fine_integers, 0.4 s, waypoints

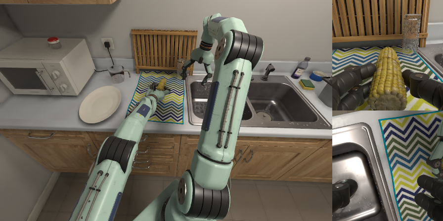R 466 -676 392, 9 17 -98, 89 43 16, 91, tips 0 -58 177, 15 55 178, -15 55 178. L 651 -579 276, 54 -79 -28, -81 -58 6, 35, tips 0 31 176, 15 -26 178, -15 -26 178. Camera 29 -56 892, 51 -47 -71, -68 -73 0
46574,-67561,39209,-16462,-26481,-3043,9056,0,-5811,17658,1517,5514,17811,-1517,5476,17800,65050,-57926,27631,19121,-9343,13866,3495,0,3140,17616,1517,-2609,17808,-1517,-2601,17798

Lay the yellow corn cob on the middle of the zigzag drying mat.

46529,-67515,39218,-16411,-26449,-2995,9073,0,-5763,17656,1517,5559,17811,-1517,5521,17800,66651,-57629,23037,19169,-9564,14563,2034,0,453,16626,1517,-276,16999,-1517,-255,17003
